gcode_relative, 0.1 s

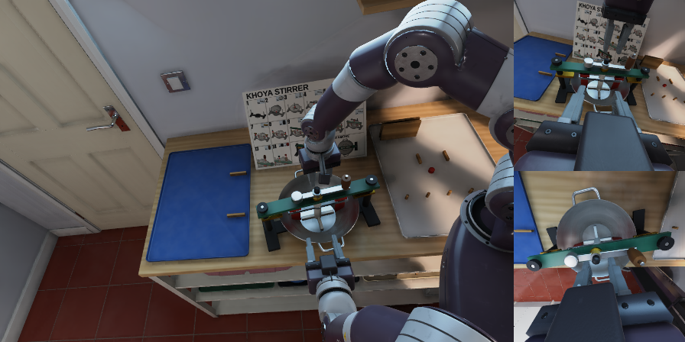R 415 -315 231, 1 0 -100, -90 -44 -1, 32. L 381 -131 228, 29 -87 -40, -95 -32 0, 51. Base. Camera 339 147 937, 29 -52 -80, -95 -26 -18

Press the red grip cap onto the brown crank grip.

T1 G91 G1 X-8.1 Y-14.1 Z4.2
